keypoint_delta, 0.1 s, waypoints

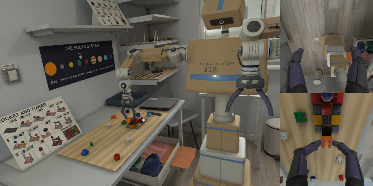R -121 500 1177, -1 100 0, 87 1 -50, 26, tips 0 -21 146, 0 22 146. L 397 311 699, 0 100 0, -88 0 47, 126, tips 0 75 146, 0 -74 147. Base. Camera 591, -3 27 96, 100 10 0

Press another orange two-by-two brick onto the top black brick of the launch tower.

R512499522514500490489499507t500512496i500484494 L500500500500500500500500500 B499500500
